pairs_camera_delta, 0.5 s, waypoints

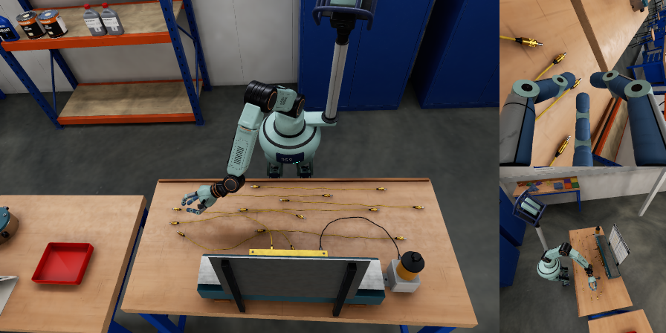R -265 166 1436, -81 41 42, -35 -91 22, 21, tips 0 -19 147, 16 9 146, -16 9 147. Base. Camera 1310, -10 -62 -78

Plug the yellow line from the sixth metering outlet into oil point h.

position x=-28 y=+5 z=+15 rotation rx=+0.7 ry=+3.4 rz=+4.5 thumb thumb_x=+0 thumb_y=+1 thumb_z=+0 index index_x=-1 index_y=+0 index_z=+0 middle middle_x=+1 middle_y=+0 middle_z=+0 | base forward=+0 left=+0 turn_left=+0.0
